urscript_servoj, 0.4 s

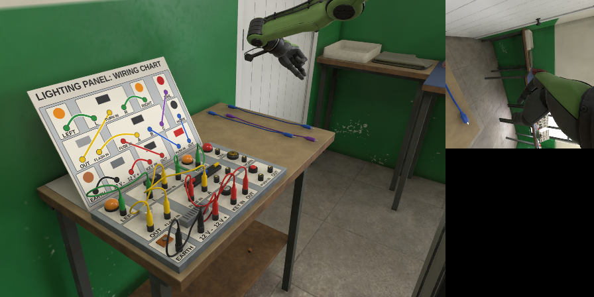R joints 16 47 40 -102 67, 198 -636 1005, -65 27 -71, -42 -91 4, 11, tips 15 28 125, 15 65 126, 6 43 75, -10 40 66. Torso joints 939. Camera 473 528 1332, 0 -88 -47, -100 0 1
servoj([0.2739, 0.8118, 0.6922, -1.7845, 1.1665])
rq_move(226)
set_thumb([0.015, 0.028, 0.125])
set_index([0.015, 0.065, 0.126])
set_middle([0.006, 0.043, 0.075])
set_ring([-0.010, 0.040, 0.066])
set_torso([0.939])

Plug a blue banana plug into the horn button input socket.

servoj([0.3964, 0.8028, 0.4742, -1.8639, 1.1388])
rq_move(224)
